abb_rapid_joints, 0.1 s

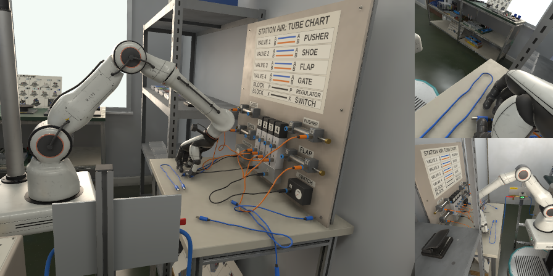R joints 5 34 92 2 94 -138, 541 51 863, -26 -10 -96, -13 99 -7, 10, tips 24 44 154, 25 89 156, 9 62 105, -14 57 94, -30 56 85. Torso joints 463. Base. Camera 74 -988 1311, 46 85 -24, 88 -46 8
MoveAbsJ [5.3,34.0,91.7,1.9,93.7,-137.8], vmax, fine, tool0;
g_MoveTo 10.4;
Set_thumb [24.3,43.7,154.4];
Set_index [25.1,88.9,156.3];
Set_middle [9.0,61.9,104.9];
Set_ring [-14.0,57.1,94.0];
Set_little [-30.1,55.8,84.7];
Set_torso [463.4];
Set_base [0.0,0.0,0.0];

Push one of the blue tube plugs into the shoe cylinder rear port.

MoveAbsJ [5.0,33.7,92.3,2.4,93.2,-137.6], vmax, fine, tool0;
Set_thumb [24.2,43.7,154.5];
Set_index [25.0,89.1,156.4];
Set_middle [9.0,61.7,104.8];
Set_ring [-14.0,57.3,93.9];
Set_little [-30.5,55.9,84.3];
Set_base [-0.1,0.0,0.0];
